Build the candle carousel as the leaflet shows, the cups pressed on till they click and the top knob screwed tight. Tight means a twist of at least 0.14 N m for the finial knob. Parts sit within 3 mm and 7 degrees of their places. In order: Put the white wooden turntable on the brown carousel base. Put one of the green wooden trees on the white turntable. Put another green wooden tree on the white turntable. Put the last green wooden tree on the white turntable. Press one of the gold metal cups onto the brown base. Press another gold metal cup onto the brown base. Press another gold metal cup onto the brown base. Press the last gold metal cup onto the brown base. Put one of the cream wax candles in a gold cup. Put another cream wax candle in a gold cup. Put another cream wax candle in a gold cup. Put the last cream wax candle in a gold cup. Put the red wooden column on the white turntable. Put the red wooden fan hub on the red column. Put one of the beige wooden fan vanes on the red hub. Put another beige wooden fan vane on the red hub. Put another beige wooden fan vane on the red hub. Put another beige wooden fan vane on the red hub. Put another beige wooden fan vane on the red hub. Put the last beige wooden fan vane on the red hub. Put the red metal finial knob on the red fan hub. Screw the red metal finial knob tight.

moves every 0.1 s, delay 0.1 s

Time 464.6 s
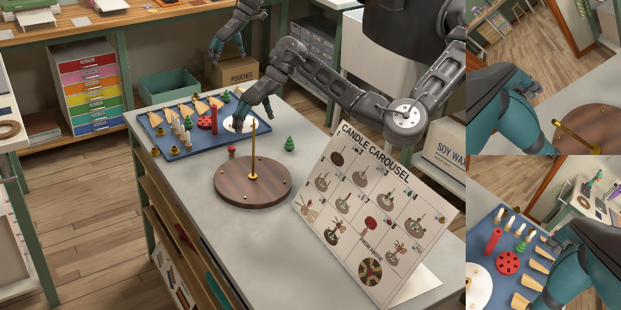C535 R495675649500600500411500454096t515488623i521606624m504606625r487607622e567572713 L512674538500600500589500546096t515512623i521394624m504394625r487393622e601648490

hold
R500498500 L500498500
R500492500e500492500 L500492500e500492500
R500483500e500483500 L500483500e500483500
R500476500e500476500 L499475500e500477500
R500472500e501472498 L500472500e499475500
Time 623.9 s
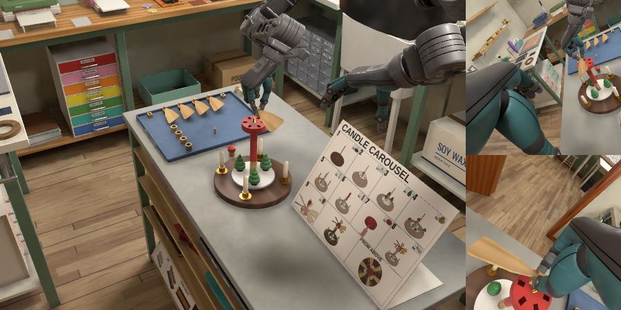C535 R516664537504600503413504452000t516536625i516555626m506544567r490541559e520641635 L561620457486598511577518438096t515512623i521394624m504394625r487393622e671566451

hold
R500502500
hold
hold
R499503500498501500500
R499506500496501500500
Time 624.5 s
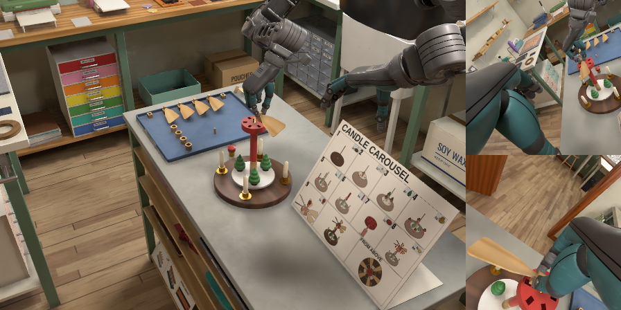C535 R517666537504600502413504452000t516536625i516555626m506544567r490541559e521642635 L561620457486598511577518439096t515512623i521394624m504394625r487393622e671566451

R499507501496502500500
R500505500496501500500
R500503499498501500500
hold
R500500500
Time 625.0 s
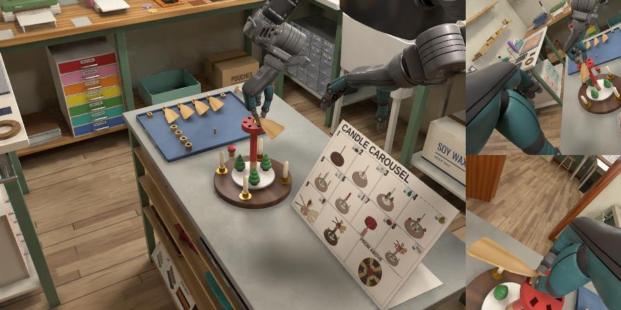C535 R516669536504600497412502453000t516536625i516555626m506544567r490541559e523643638 L561620457486598511577518439096t515512623i521394624m504394625r487393622e671566451

hold
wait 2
R499502500
R499504500
R499505501
R500506500499500500500
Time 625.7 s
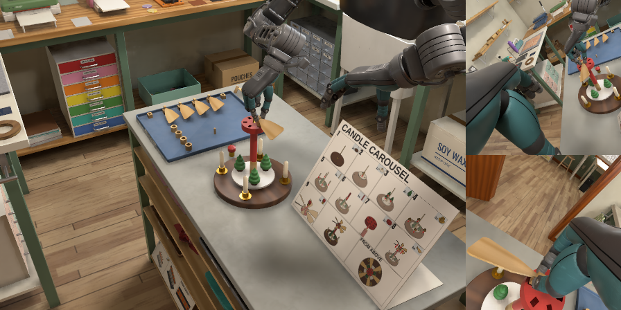C535 R516670537504600497411502454000t516536625i516555626m506544567r490541559e523643638 L561620457486598511577518438096t515512623i521394624m504394625r487393622e671566451

R500510500
R500513500
R500510500
hold
Rt500507498i501495499
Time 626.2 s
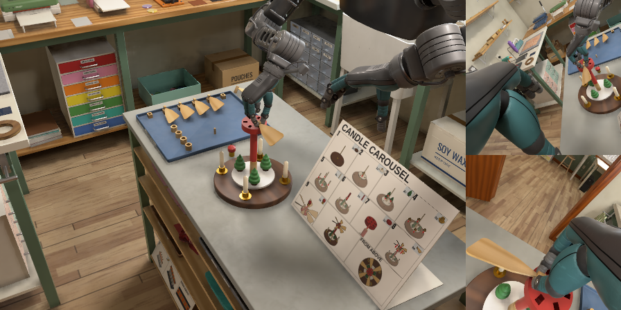C535 R516674536504600496411501453000t516536625i516555625m506544567r490541559e525644639 L561620457486598511577518438096t515512623i521394624m504394625r487393622e671566451

hold
Rt499505498i500496499
Rt500501499i500498499
R500500500t500498500i500501499
R499499500t500497500i500503499
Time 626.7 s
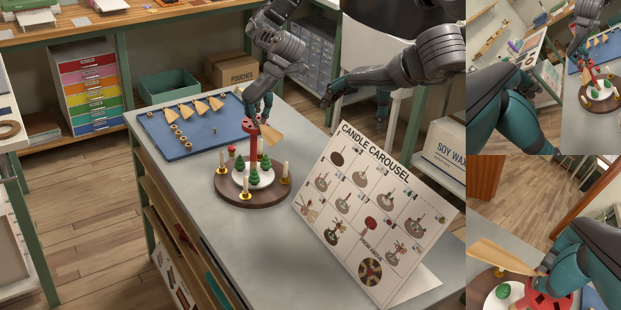C535 R516674536504600496411501454000t516536624i516555626m506544567r490541559e525644639 L561620457486598511577518438096t515512623i521394624m504394625r487393622e671566451

R499498500t500495500i499505500
R499497500
R500495500t500498500i500504500m500500502r500499502
R501488500i500502500m500500505r500499504
R500483502t499499500i499504500m500500505r500499505
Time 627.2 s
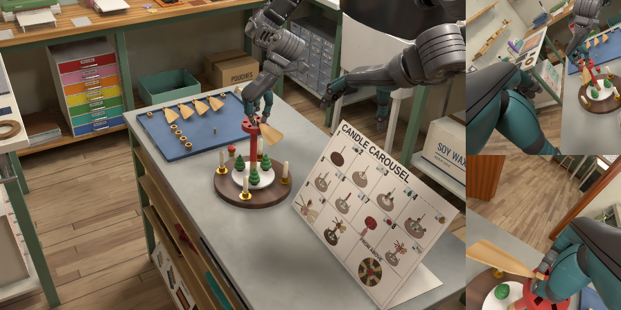C535 R516672537504600496411501454007t516531624i516561625m506544568r490541560e524644639 L561620457486598511577518438096t515512623i521394624m504394625r487393622e671566451

R494483508i499503500m500500505r500500504
R487488517m500500502r500500503e491491516
R477498530m500500502e492486535
R470509541499500499500e496482551
R466517548
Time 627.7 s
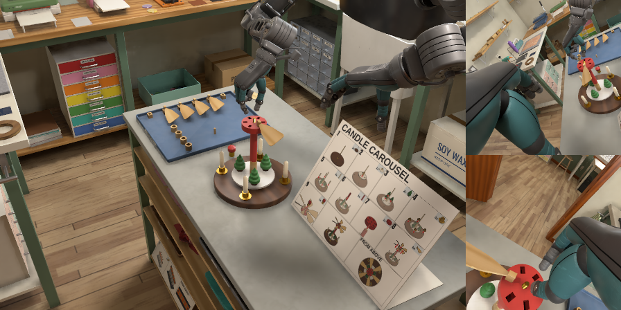C535 R509667545504600496411501454009t515530624i515564625m507544573r490540566e521640646 L560620457486598511577518438096t515512623i521394624m504394625r487393622e671566451

R465520548499500499500
R465521546498500499500
R465522546497500499500
R464522547497500499500
R463522548e504464538
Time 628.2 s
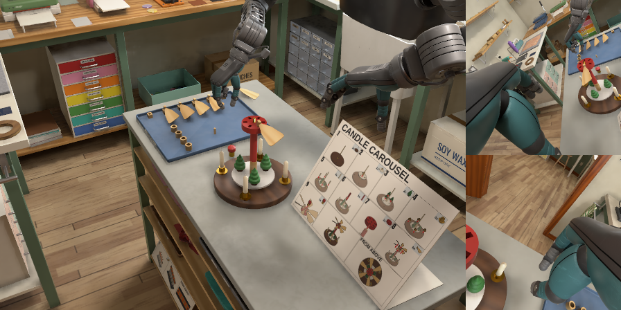C535 R492678570506600493412501453009t515530624i515564625m507544574r490540566e524627674 L561620457486598511577518439096t515512623i521394624m504394625r487393622e671566451

R463522548498500499500e503464531
R464521548497500499500
R465521548
R465521549498500499500
R465521549497500499500
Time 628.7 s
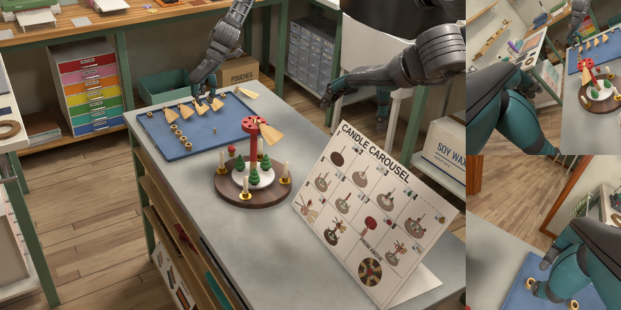C535 R473689594507599489412501453009t515530624i515564625m507544574r490540566e526610689 L561620457486598511577518439096t515512623i521394624m504394625r487393622e671565451

R465521549
R465522548498501499500
R464521547498501499500
R465519544498500500500
R468517541498500500500e496504496
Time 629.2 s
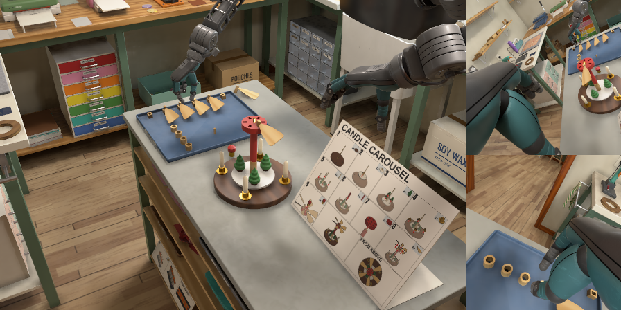C535 R455700619509598485411501454009t515530624i515564625m507544574r490540566e526603693 L561620457486598511577518439096t515512623i521394624m504394625r487393622e671566451

R471517538498500500500e499514494
R471517537498500499500e505525492
R471518537e506532487
R472520539499500500500
R473521541499500500500
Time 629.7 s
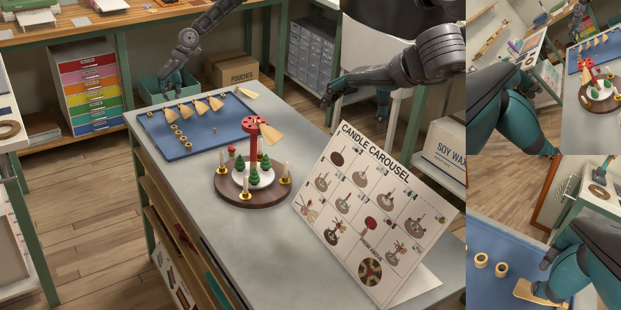C535 R440709639510598481411500454009t515530624i515564625m507544574r490540566e526612689 L561620457486598511577518439096t515512623i521394624m504394625r487393622e671566451

R478522535
R483521526
R489518516
R494513508
hold
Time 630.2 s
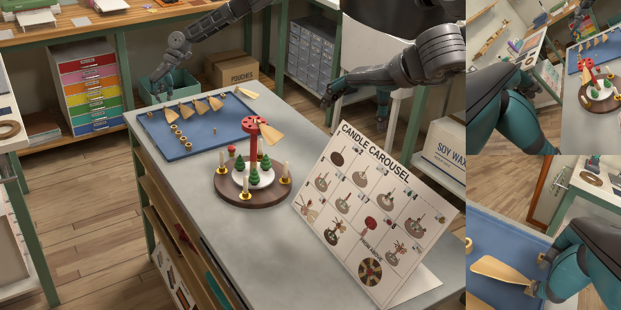C535 R431719653511597480411500453009t515530624i515564625m507544574r490540566e523626675 L561620457486598511577518438096t515512623i521394624m504394625r487393622e671566451

hold
R500500501
hold
R500502500
R500508500
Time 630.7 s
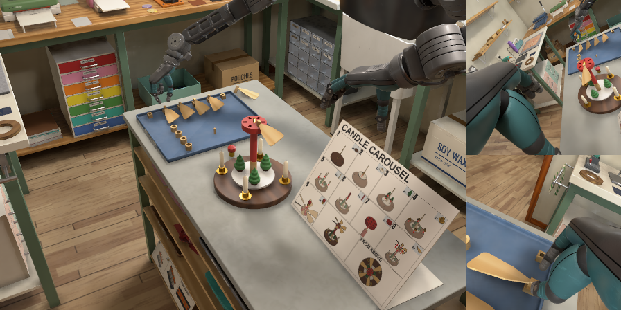C535 R431720653510598481411500454009t515530624i515564625m507544574r490540566e522627673 L561620457486598511577518438096t515512623i521394624m504394625r487393622e671566451

R501515498
R501516497
R501513497t500505500i501496500
R500507499
Rt500505500i500496500
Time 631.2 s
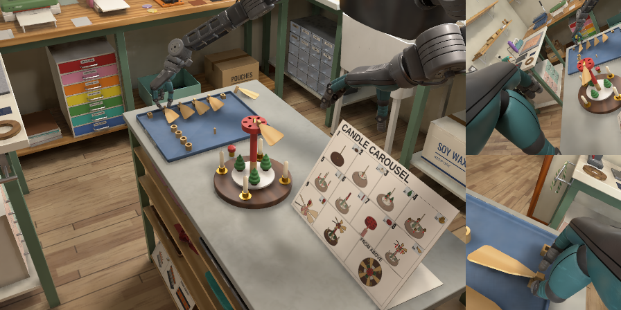C535 R431726652510598481411500454006t515532624i516562625m507544574r490540566e520630666 L560620457486598511577518438096t515512623i521394624m504394625r487393622e671566451

Rt500504500i500496500
R500500500t500504500i500496500
Rt500504500i501495500
Rt500505500i501495500
R500499500t500503499i500497499
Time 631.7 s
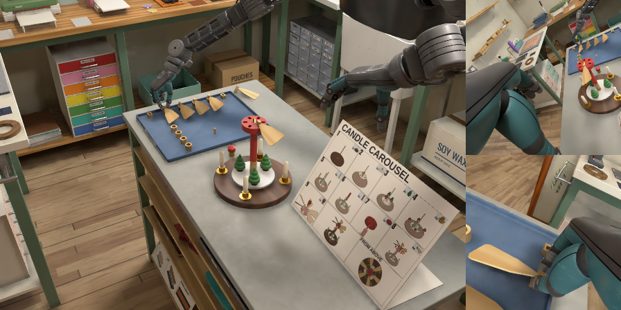C535 R431726652510598481411500454000t515537625i516557626m507544574r490540566e520630665 L561620457486598511577518438096t515512623i521394624m504394625r487393622e671566451

R500495501t500505498i500495498m500500497r500500497
R500490500
R500486501t500508498i501492498m500500497r500500497
R501484499t501508498m500500497r500500497
R506481493499499500500m500500497
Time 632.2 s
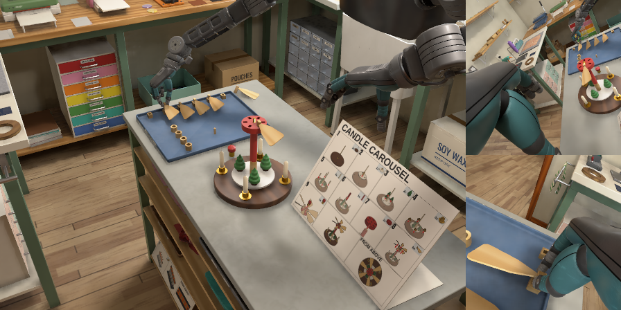C535 R431722653510598481411500454000t515538624i516557626m507544571r490540563e521628670 L561620457486598511577518439096t515512623i521394624m504394625r487393622e671566451

R512476484499496500500
R521474471499488500500m500500497r500501498e509478530
R528473461499479500500
R533474455499468499500
R535474453499459499500
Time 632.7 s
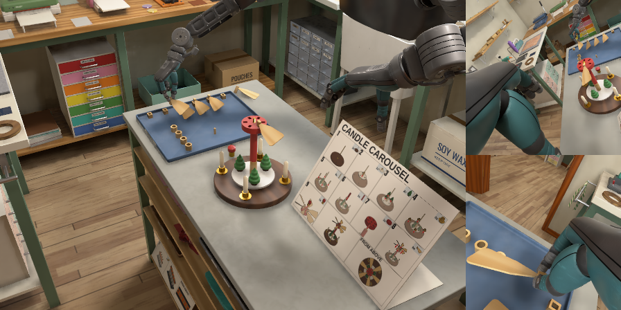C535 R441710640514598483423500436000t515538625i516556626m507544566r490541559e526620684 L560620457486598511577518439096t515512623i521394624m504394625r487393622e671566451

R534474452499453499500
R533475452499451498500
R533476451499450498500
R533477451499450498500e477505470
R534477452499450498500e476504466
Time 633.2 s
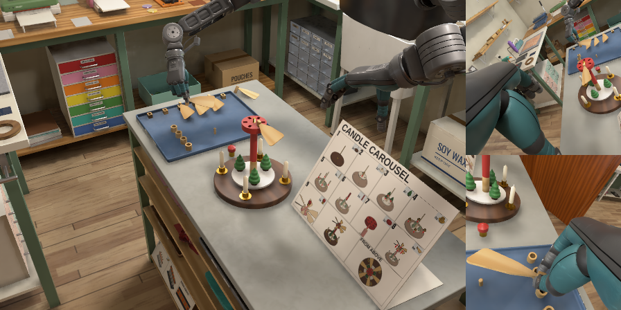C535 R459697616524597499495500400000t515538625i516556626m507544566r490541559e521620679 L561620457486598511577518438096t515512623i521394624m504394625r487393622e671566451

R534477453499450498500
R535478452500450498500
R536478451501449498500
R536476451501449498500
R536475451501450498500
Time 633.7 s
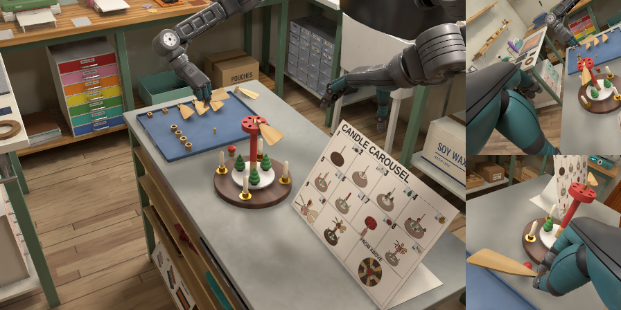C535 R477686593518596519574499433000t515538625i516556626m507544566r490541559e510622660 L561620457486598511577518438096t515512623i521394624m504394625r487393622e671566451

R536475451501450499500e479489447
R536475452501450499500e475474446
R535476453501452499500e477466444
R536478453501456499500e482464438
R535479455501464500500e489465441
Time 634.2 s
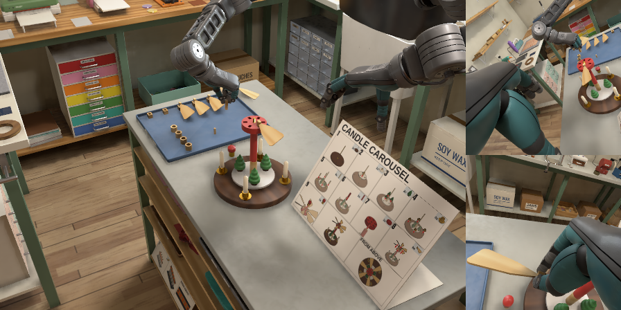C535 R495674568498596528599499514000t515538625i516556626m507544566r490541559e499615633 L560620457486598511577518438096t515512623i521394624m504394625r487393622e671566451

R532479460501474500500e495467448
R527483466501484500500e499471456
R522489472500491500500e501475465
R515494480e502482476
R510498487500499499500e503490485
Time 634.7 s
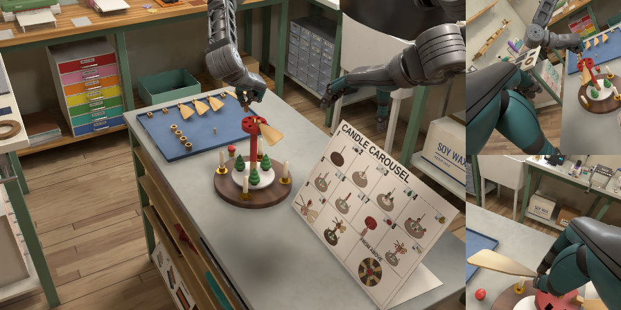C535 R508666550487596527588499548000t515538625i516556626m507544566r490541559e496599608 L560620457486598511577518438096t515512623i521394624m504394625r487393622e671566451

R504500494
R502500498
hold
hold
R500504500501502500500
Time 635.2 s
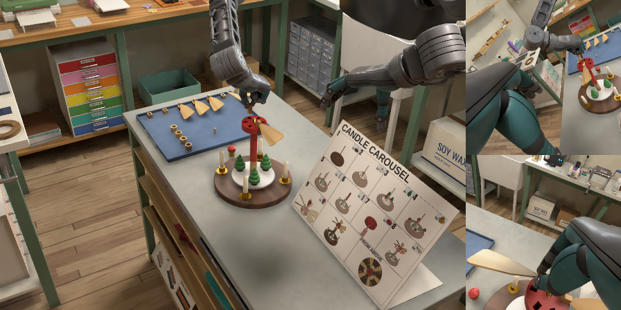C535 R510666548488596527588498548000t515538625i516556626m507544566r490541559e497596604 L561620457486598511577518438096t515512623i521394624m504394625r487393622e671566451

R499507500502504499500
R500508500502504499500
R500505500502503499500
R500503500
hold
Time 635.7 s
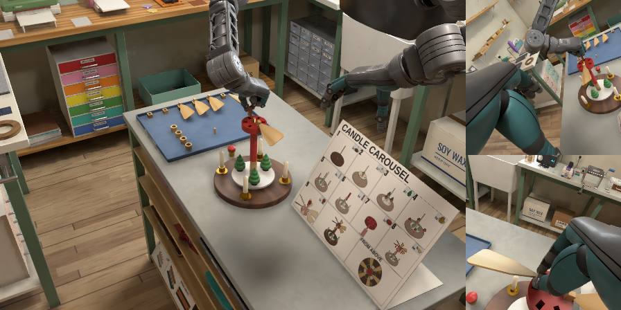C535 R510668548491595530590495543000t515538625i516556626m507544566r490541559e498598603 L561620457486598511577518438096t515512623i521394624m504394625r487393622e671566451

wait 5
R499499500
hold
hold
hold
R500502500
R500504500
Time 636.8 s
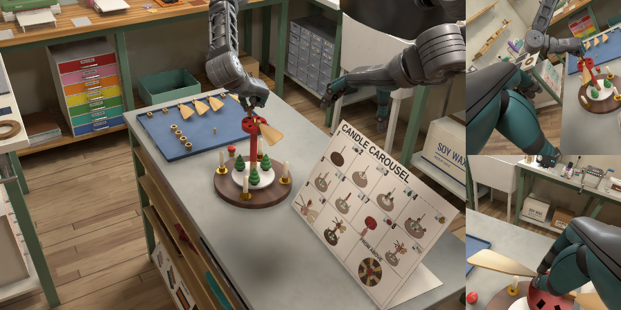C535 R510668548491595530590495543000t515538625i516556626m507544566r490541559e498598603 L561620457486598511577518439096t515512623i521394624m504394625r487393622e671566451

R500505500
R500506500
R500510500t502507498
R501513500
R501510500
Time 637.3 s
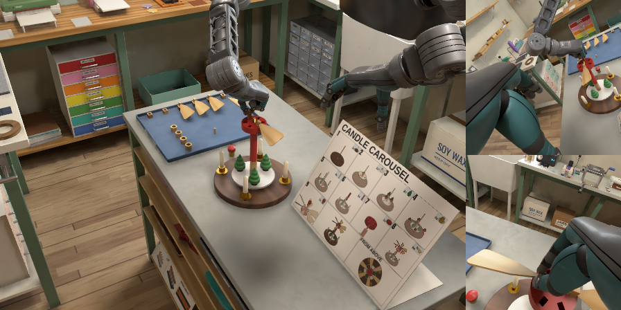C535 R510672548491595530590495543000t515538625i516556626m507544566r490541559e499600602 L561620457486598511577518438096t515512623i521394624m504394625r487393622e671566451

hold
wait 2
Rt501506498i501494498
R500500500t500502500i500498500
R500499500t500499500i500501500
R500498499t500497500i500503500
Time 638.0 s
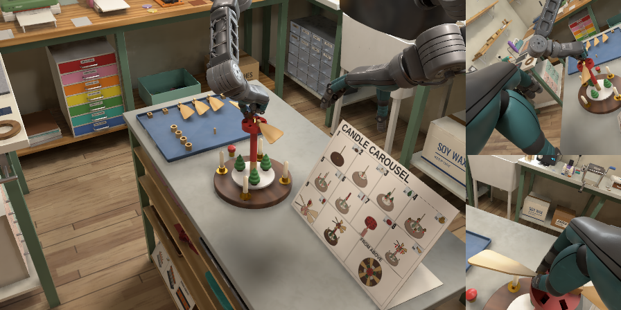C535 R510674548491595530590495543000t516537625i516557626m507544566r490541559e499601602 L561620457486598511577518438096t515512623i521394624m504394625r487393622e671566451

R500497499t500495499i499505499
R500496498t500494499i499506499m500499503r500499503
R501490497t500496500i500504500m500500505r500499505
R501482496t500497500i500503500m500500505r500499505
R498473500499502500500m499500505r500500504e493484505
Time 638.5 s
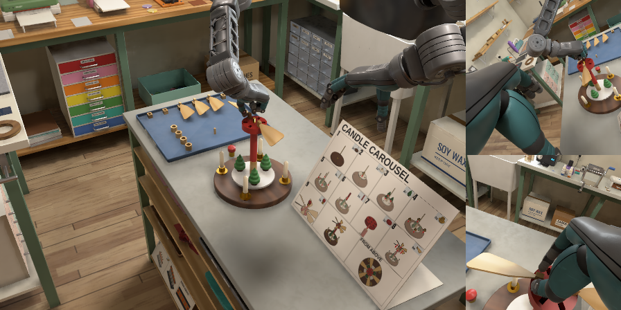C535 R510671547491595530590495543007t515531624i515563625m507543569r490540562e499600602 L561620457486598511577518438096t515512623i521394624m504394625r487393622e671566451

R493470507500504500500m499500502e490476512
R483481524500511500500m500500502e486479529
R475498540499518499500e485490549
R470514551499529499500e487500565
R469522553499538500500m500500501e493506571
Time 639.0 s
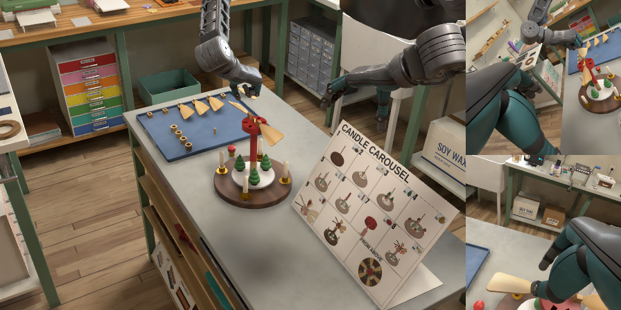C535 R504662555495595530595496530009t515530624i516564626m506543573r490540566e493592613 L561620457486598511577518438096t515512623i521394624m504394625r487393622e671565451

R469526553499545500500e501512576
R469527553499547501500
R469528552499548501500
R469527551499548502500
R468527553499548502500e524501563
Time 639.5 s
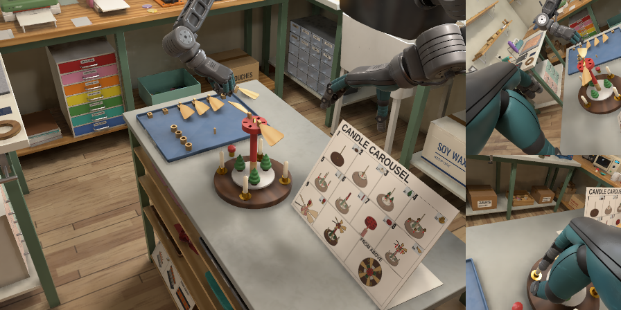C535 R490674582516596524589497455009t515530624i516564626m507543574r490540566e495596651 L561620457486598511577518439096t515512623i521394624m504394625r487393622e671566451

R468528555499548502500e526497557
R469527556499548502500e528495551
R470526555500548502500
R470525554500548502500
R471527554500548502500
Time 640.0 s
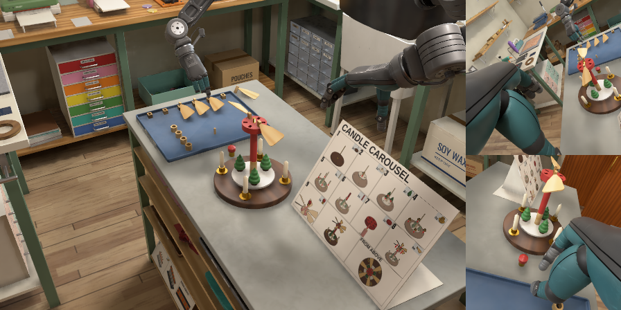C535 R474688609526596504523498403009t515530624i516564626m507543574r490540566e509595679 L561620457486598511577518439096t515512623i521394624m504394625r487393622e671565451

R471527554501548502500
R470528554501548502500
R471528553501547502500
R472529552501545501500
R473529548501537501500e509515503
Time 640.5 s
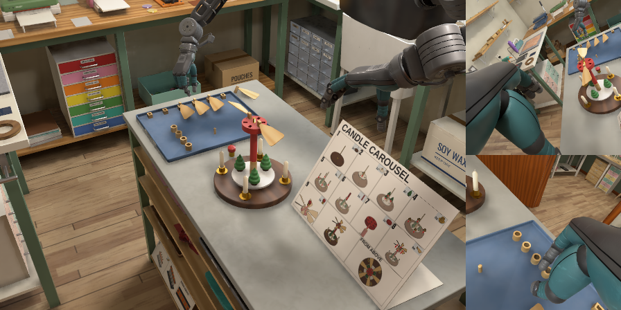C535 R459702637519597486442499419009t515530624i516564626m507543574r490540566e520594691 L561620457486598511577518439096t515512623i521394624m504394625r487393622e671566451

R473528544501528501500e507524498
R478527536501517501500e504529493
R483524526500510500500e502529490
R490520514500504500500e501525490
R496515507e501518492
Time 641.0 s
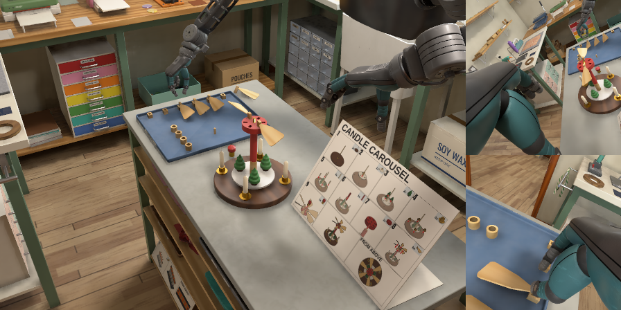C535 R446715659511597480412500452009t515530624i516564626m507543574r490540566e523605690 L560620457486598511577518439096t515512623i521394624m504394625r487393622e671566451

R498508502
hold
R500501500
hold
R500502500
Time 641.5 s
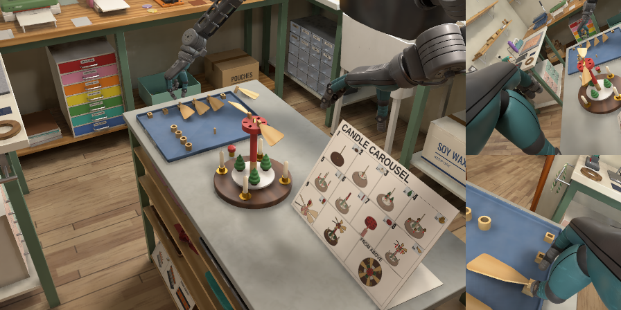C535 R445719661510597480412500453009t515530624i516564626m507543574r490540566e523610687 L561620457486598511577518439096t515512623i521394624m504394625r487393622e671566451

R500508498
R501515496500501500500
R503517496e504517492
R502513498t499504500i500495500e505515494
R502508501e505510497
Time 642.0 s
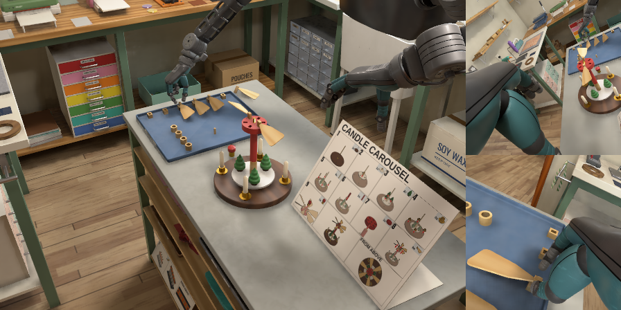C535 R445724659510597480411500454009t515530624i516564626m507543574r490540566e524615685 L561620457486598511577518439096t515512623i521394624m504394625r487393622e671566451

R500504500i500495500
Rt500504500i500494500
Rt501504500i501495500
Rt500504500i501494500
Rt501500500i500497499
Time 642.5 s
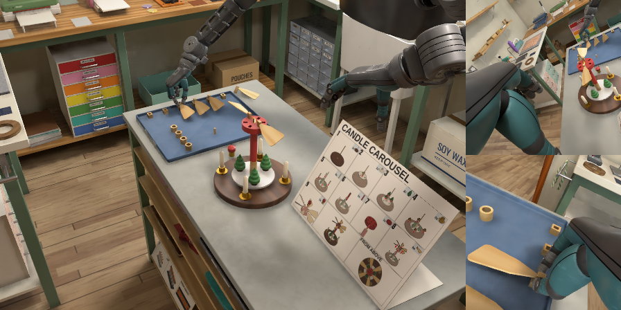C535 R446726660510597480411500454000t515535624i516557626m506543574r490540566e525618684 L561620457486598511577518438096t515512623i521394624m504394625r487393622e671566451

R500499500t500504499i501494498m500500499r500500499
R500495500t501506498i501493497m500500497r500500497
R500490499t500507498i501493498
R500486499t501507498m500500497r500500497
R501484498m500500497r500500497e504488511
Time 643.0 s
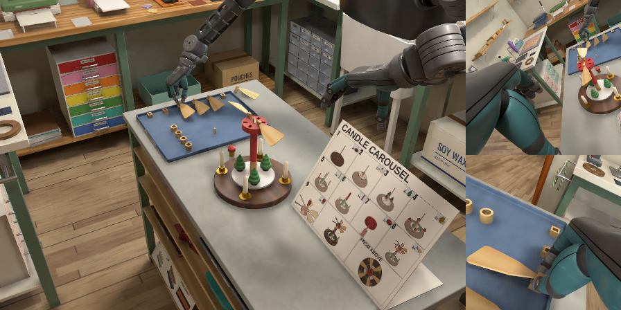C535 R445724659510598480411500454000t515536624i516555626m506543572r490540563e525616685 L561620457486598511577518438096t515512623i521394624m504394625r487393622e671566451

R504476493500498500500m500500497e506481516
R508467486500496500500m500500497r500501498e507473520
R515463472500491500500e505468519
R524465459500486500500
R530468451499479500500
